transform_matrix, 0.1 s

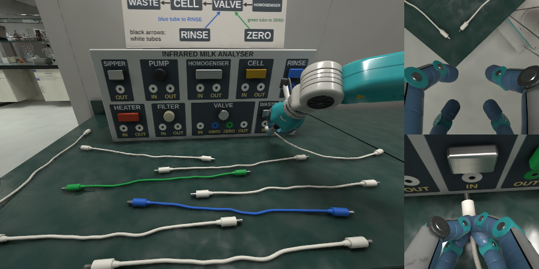R 625 -263 62, 71 -4 -71, -54 -68 -50, 0, tips 0 -4 122, 3 0 121, 0 8 123, -10 0 122. L 330 299 341, 0 0 -100, 0 -100 0, 40, tips 0 27 123, 27 0 123, 0 -27 123, -27 0 123. Base. Head -5 26. Camera 169 -7 269, 90 -7 -44, -8 -100 0
right matrix: 0.460 -0.536 0.708 0.625 -0.735 -0.678 -0.035 -0.263 0.499 -0.504 -0.705 0.062; gripper: 0.000; thumb: 0.000 -0.004 0.122; index: 0.003 0.000 0.121; middle: 0.000 0.008 0.123; ring: -0.010 0.000 0.122
left matrix: 1.000 0.000 -0.002 0.330 0.000 -1.000 0.000 0.299 -0.002 0.000 -1.000 0.341; gripper: 0.040; thumb: 0.000 0.027 0.123; index: 0.027 0.000 0.123; middle: 0.000 -0.027 0.123; ring: -0.027 0.000 0.123
base: 0.000 0.000 0.000
head: -0.079 0.451

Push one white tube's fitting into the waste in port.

right thumb: 0.000 0.016 0.107; index: -0.024 0.000 0.098; middle: 0.000 -0.021 0.098; ring: 0.019 0.000 0.099
left gripper: 0.041
head: -0.081 0.450
